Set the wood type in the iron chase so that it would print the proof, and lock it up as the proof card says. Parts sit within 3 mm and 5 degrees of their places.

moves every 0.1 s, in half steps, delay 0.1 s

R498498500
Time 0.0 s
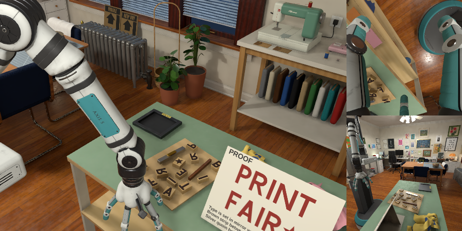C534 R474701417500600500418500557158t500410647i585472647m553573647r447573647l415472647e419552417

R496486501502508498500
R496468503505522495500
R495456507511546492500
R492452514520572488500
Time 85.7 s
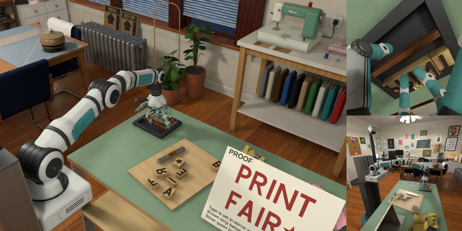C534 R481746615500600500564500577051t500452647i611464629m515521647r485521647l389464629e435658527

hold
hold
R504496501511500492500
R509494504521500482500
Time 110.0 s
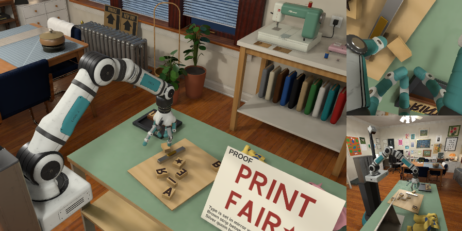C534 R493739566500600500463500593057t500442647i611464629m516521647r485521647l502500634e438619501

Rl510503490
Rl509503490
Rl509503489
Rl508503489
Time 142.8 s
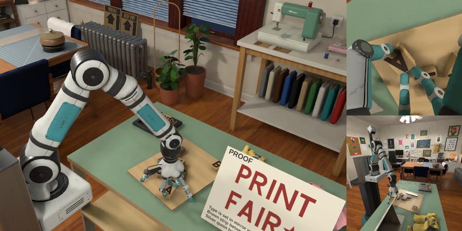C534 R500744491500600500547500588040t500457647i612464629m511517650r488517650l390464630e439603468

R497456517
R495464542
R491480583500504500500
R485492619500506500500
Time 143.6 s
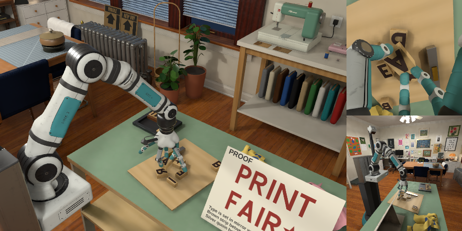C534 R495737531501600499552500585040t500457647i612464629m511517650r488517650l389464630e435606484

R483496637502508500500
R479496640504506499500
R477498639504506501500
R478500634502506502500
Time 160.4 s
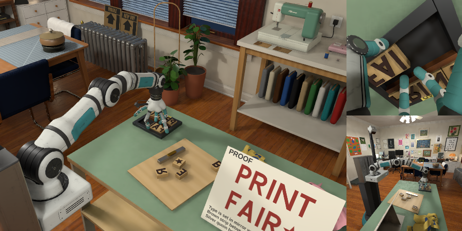C534 R479748611496600498563504577055t500446646i612464629m515521647r484521646l389464630e435654526

R499452496500498500500
R503460481500486500500
R505472462500470500500
R506484436502450502500
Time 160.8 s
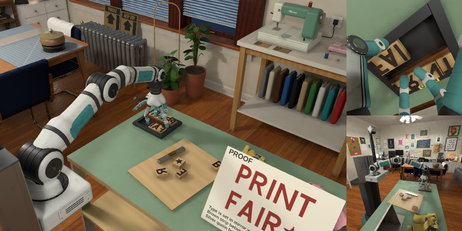C534 R480740608496600498557504582055t500446646i612464629m515521647r484521646l389464630e435645523

R507494415502436502500
R508498401502428500500
R507496393502418500500
R510494386502412502500l499500499
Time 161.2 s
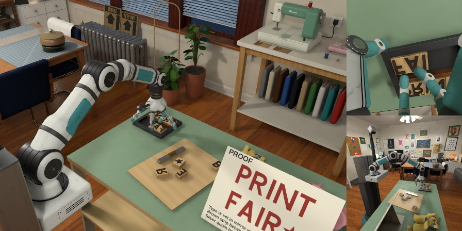C534 R481739590497600498511502599055t500446646i612464629m515521647r484521646l390464630e434628512

R509494384502410502500
R507496383502410500500
R505496385502412500500
R506498387500412500500
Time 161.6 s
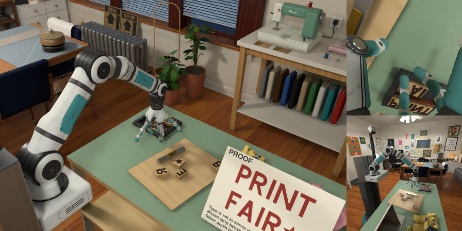C534 R483738565498600499446499584055t500446646i612464629m516521647r484521646l390464630e434614499

R508500387500412500500
R508500387500414500500
R508500387502416498500
R506502391502418498500
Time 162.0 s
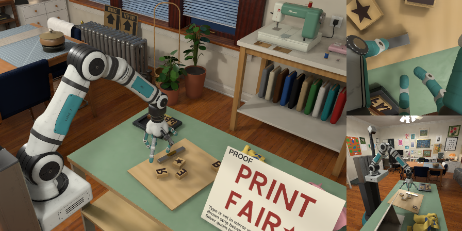C534 R485739541499600499406499534055t500446646i612464629m516521647r484521646l390464630e432606486

R507502395500418500500
R506506411498430500500
R504510434500450498500
R501508461500470498500
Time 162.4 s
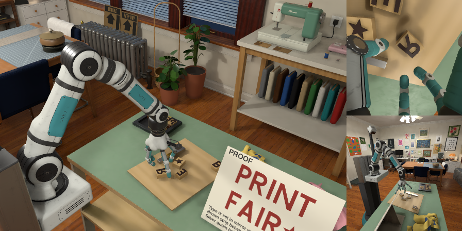C534 R487740520500600500402500479055t500446646i612464629m516521647r484521646l390464630e432602478

R499502484
R499500496498498500500
hold
R500498498500500500500
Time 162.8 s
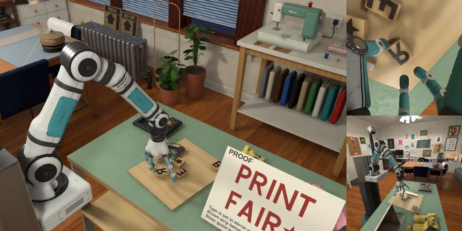C534 R487741517500600499404500470055t500446646i612464629m516521647r484521646l390464630e432602478

hold
hold
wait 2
R498500500
hold
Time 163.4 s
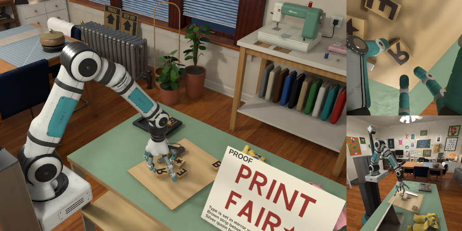C534 R487741517500600499404500470055t500446646i612464629m516521647r484521646l390464630e432602478

hold
hold
R497510496
R497524494502498500500
R499530496
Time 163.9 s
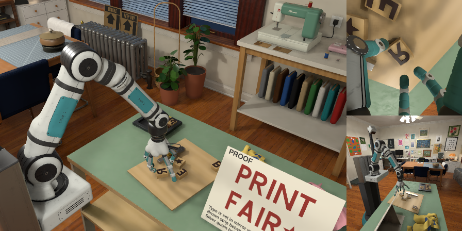C534 R487743517500600500405500470055t500446646i612464629m516521647r484521646l390464630e434603478

R500528498500500500500
R500522500
R500514500
R502506498
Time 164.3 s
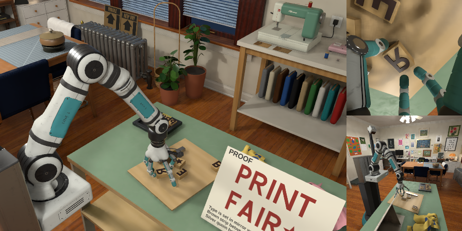C534 R487749517500600500405500470055t500446646i612464629m516521647r484521646l390464630e436605481

hold
hold
hold
Rt500513500m496495500r504495500
hold
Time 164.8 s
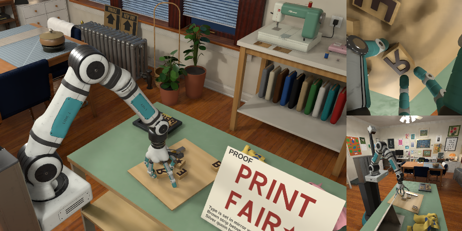C534 R487749517500600500405500470052t500449647i612464629m515520647r485521647l390464630e437606481

Rm496495500r504495500
Rt500506500m496495500r504495500
Rt500509499m497494500r503494500
Rt500512498
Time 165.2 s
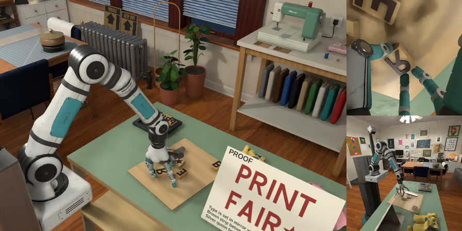C534 R487749517500600500405500470042t500456648i612464629m512518649r488518648l390464630e437606481

Rt500514497m497491498r502492499
Rt500517495m496488496r503490497
Rt500518494m496486494r503487495
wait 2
R500488500
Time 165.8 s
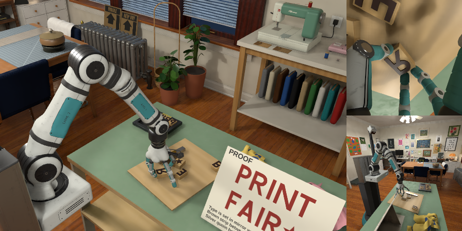C534 R487749517500600500405500470040t500457648i612464629m511517650r489517649l390464630e437606480

R500472500
R500458500
R498452502500502500500
R495454519500514500500
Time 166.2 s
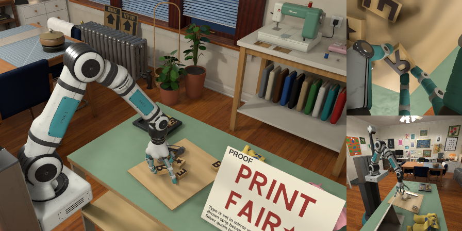C534 R487741517500600500404500471040t500457648i612464629m511517650r488517649l390464630e432602478

R493464542500530500500
R491480573500552500500
R487492596500572500500
R485498606502580500500
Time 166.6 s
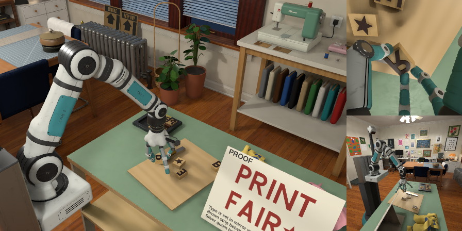C534 R485736532500600499400500507040t500457648i612464629m511517650r488517649l390464630e430603483

R484500611502582500500
R484502611502584500500
R485502608502584500500
R485500606502584500500
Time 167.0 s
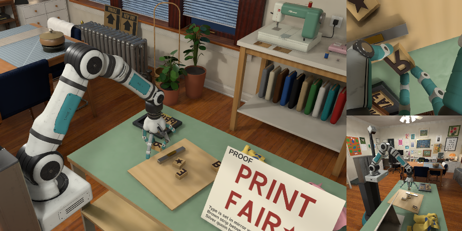C534 R481737557501600500424501565040t500457648i612464629m511517650r488517649l390464630e431610495

R483500609502586500500
R484500613502588500500
R485500615502588500500
R485502617504586501500
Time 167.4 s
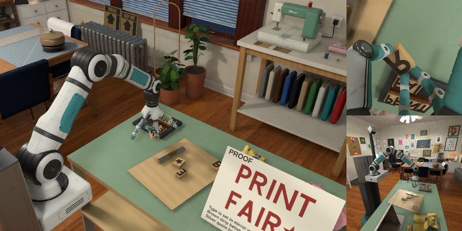C534 R478737582501600499479501598040t500457648i612464629m511517650r488517649l390464630e431621508

R485506617504586499500
R485510608502582500500
R486514602502576500500
R490514587504568499500
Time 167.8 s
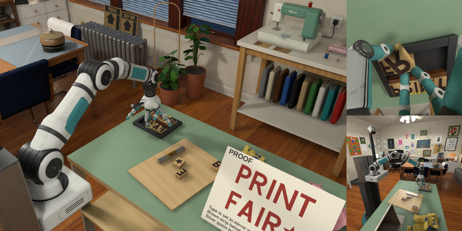C534 R474740606501600499540500592040t500457648i612464629m511517650r488517649l390464630e431639522

R494514564504550499500
R497508537502532502500
R498502513502514502500
R498498500
